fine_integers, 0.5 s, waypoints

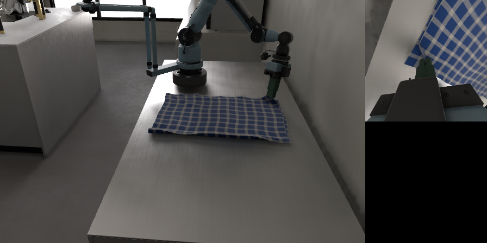R 385 88 41, 3 -23 -97, -4 -97 23, 2. Camera 1011 -885 540, -67 56 -49, 64 77 0
38476,8826,4150,29122,-568,519,185

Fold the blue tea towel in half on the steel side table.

38416,10205,3822,30004,-518,1132,0
